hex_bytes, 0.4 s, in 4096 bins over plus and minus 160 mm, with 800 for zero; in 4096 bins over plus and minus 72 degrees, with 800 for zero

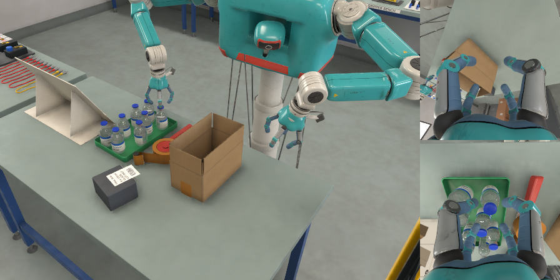R -202 830 1342, 0 100 1, 13 1 -99, 57, tips 0 -35 123, 36 0 123, 0 36 123, -36 0 123. L 223 688 908, -28 94 21, 77 35 -54, 66, tips 0 40 123, 39 0 123, 0 -39 123, -39 0 123. Base. Camera 969, 1 61 79, 100 -1 0

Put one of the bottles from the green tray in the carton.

7F9803955800800800A9E80085F8017AB8008018007AC80185580080180080080080080080079C800800800800800800800800800800800800800800800
